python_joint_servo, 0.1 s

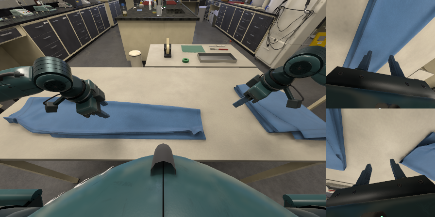R joints 86 78 -81 118 85 -77 2, 442 -330 130, 32 11 -94, -60 80 -10, 53. L joints 92 68 -89 133 77 -80 -6, 400 236 121, 33 -6 -94, 90 33 29, 47. Torso joints 324. Base. Head 0 48. Camera 108 0 450, 67 0 -74, 0 -100 0
right.servo_j([1.504, 1.364, -1.407, 2.054, 1.487, -1.342, 0.038])
right.gripper.move(0.053)
left.servo_j([1.613, 1.194, -1.550, 2.313, 1.346, -1.404, -0.102])
left.gripper.move(0.047)
torso.move(0.324)
base.move(0.000, 0.000, 0.000)
head.move(0.001, 0.838)

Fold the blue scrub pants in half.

right.servo_j([1.508, 1.319, -1.406, 2.013, 1.514, -1.382, -0.090])
left.servo_j([1.630, 1.131, -1.571, 2.312, 1.362, -1.392, 0.023])
